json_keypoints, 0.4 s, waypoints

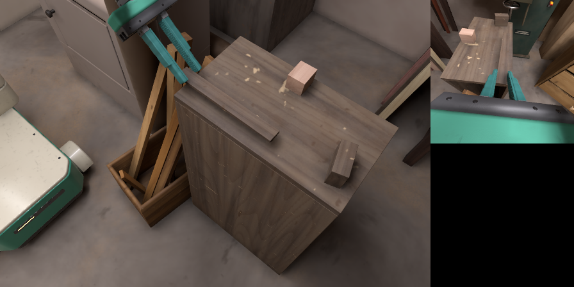R 460 416 717, 77 -1 -64, -2 -100 -1, 29. Camera 806 92 1248, -32 38 -87, 76 64 0
{"arm": {"points": [367.7, 417.6, 793.8, 460.2, 440.4, 716.9, 459.2, 391.8, 716.7]}}

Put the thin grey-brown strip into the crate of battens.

{"arm": {"points": [366.9, 417.5, 826.8, 459.2, 425.3, 749.9, 458.7, 405.3, 749.9]}}
